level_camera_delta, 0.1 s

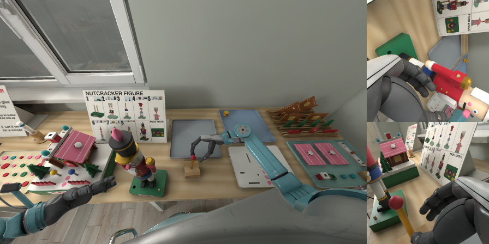R 64 515 255, -53 58 -62, -76 1 65, 30, tips 15 24 124, 24 70 125, 6 69 125. L -233 395 107, 92 -28 28, -13 -88 -45, 36, tips 15 -22 124, 24 -72 125, 6 -72 125. Base. Head -16 48. Camera 623, 0 74 67, 100 0 0

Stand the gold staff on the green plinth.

R500500500500500500499t500500500i500500500m500500500 L487498512523508522501t500500500i500500500m500500500
